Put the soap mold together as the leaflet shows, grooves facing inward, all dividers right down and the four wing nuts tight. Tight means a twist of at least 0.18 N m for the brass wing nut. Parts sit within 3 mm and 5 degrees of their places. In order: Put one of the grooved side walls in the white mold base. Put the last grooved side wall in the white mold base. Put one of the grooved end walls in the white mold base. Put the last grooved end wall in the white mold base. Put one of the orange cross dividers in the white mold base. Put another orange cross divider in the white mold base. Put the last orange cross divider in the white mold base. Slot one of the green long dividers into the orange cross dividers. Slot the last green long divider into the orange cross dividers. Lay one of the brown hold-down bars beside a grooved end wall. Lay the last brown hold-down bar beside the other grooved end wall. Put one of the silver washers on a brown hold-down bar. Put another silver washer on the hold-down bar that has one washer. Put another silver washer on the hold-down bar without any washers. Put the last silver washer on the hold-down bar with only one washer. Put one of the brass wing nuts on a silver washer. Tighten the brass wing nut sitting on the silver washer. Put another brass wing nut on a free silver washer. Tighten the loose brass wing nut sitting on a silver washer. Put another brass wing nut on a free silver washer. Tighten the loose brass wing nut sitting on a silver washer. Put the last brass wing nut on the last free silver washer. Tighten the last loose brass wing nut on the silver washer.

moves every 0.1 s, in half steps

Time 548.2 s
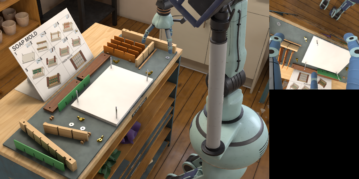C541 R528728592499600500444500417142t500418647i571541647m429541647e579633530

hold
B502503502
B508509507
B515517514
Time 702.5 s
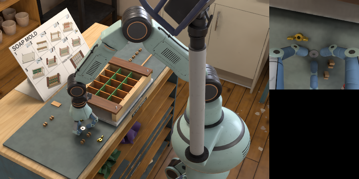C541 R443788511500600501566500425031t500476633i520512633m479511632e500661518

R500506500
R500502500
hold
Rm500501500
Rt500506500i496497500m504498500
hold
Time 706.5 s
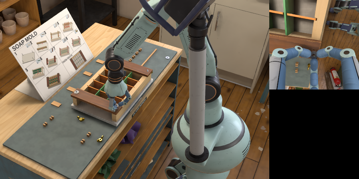C541 R480766523500600500566500425015t500484632i513508633m486508632e536638523

hold
hold
R500504500
R500510500
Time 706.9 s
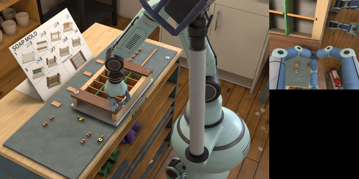C541 R480766523500600500566500425015t500483633i513507632m486507632e536638523

R500512500
R500512500
R500512500
R500510500
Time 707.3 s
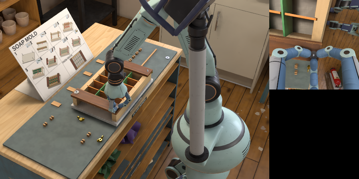C541 R480769523501600500566500425015t500483633i513507632m486507632e533639524

R500506500
hold
hold
Rt500502499i498498499m502499499
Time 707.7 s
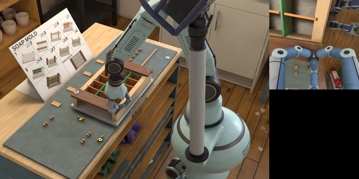C541 R480769523500600500566500425015t500483632i513507632m486507632e533639524

Rt500501500i499500500m501500500
Rt500498500i502501500m498501500
Rt500495500i504502500m496502500
Rt500492501i507504500m493504500
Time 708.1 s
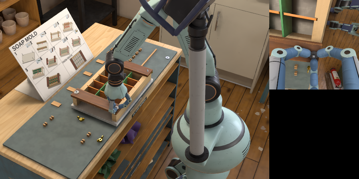C541 R480769523500600500566500425019t500481632i515508632m485508632e533639524

Rt500495500
hold
Rt500499500
R500492500
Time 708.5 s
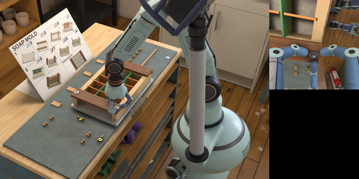C541 R480769523500600500566500425031t500476633i520511632m480511632e533639524

R501476503
R510464520500506500500
R526458552500514500500t500501500
R540460580500520500500
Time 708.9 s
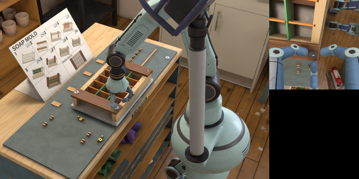C541 R482762529500600500562500422031t500476633i521511632m479512632e541636524

R550470598500524500500
R555482608501526498500
R556490613501526498500
R556494613503528499500
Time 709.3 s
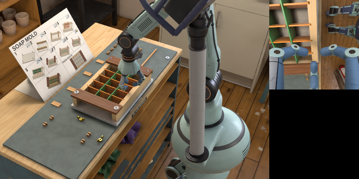C541 R493758548500600499548499413031t500477633i521511632m479512632e550634526

R558498614503528499500
R559502616503528499500
R557506615503528499500
R558508614503528497500
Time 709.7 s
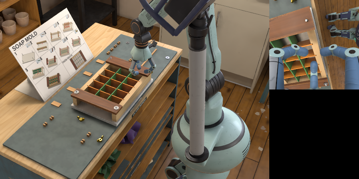C541 R507758576499600499527499404031t500477633i521511632m479512632e549635531

R558510614503528497500
R558514614503528499500
R559516616503528499500
R558520614503528499500
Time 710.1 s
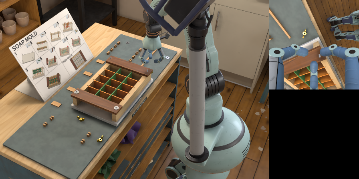C541 R519760600500600499506499400031t500477633i521511632m479512632e546638543

R556524611503528499500
R556528611503528499500
R556532611501526498500
R556540611501526498500
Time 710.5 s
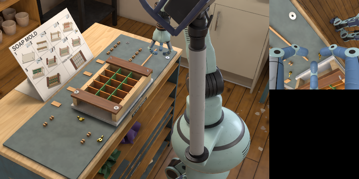C541 R532765624500600499485499401031t500477633i521511632m479512632e546646561

R552550605503526499500
R543558587503522499500
R531560562503516499500
R519550536
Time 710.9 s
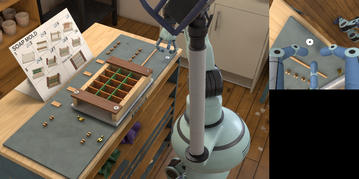C541 R541775641500600499471499404031t500477633i521511632m479512632e548658578

R507532515503504499500
R502516505
R500506500
hold
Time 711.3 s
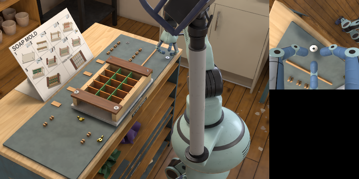C541 R543781645500600499468500405031t500477633i521511632m479512632e549660581

hold
R499512502
R499524502
R498530499
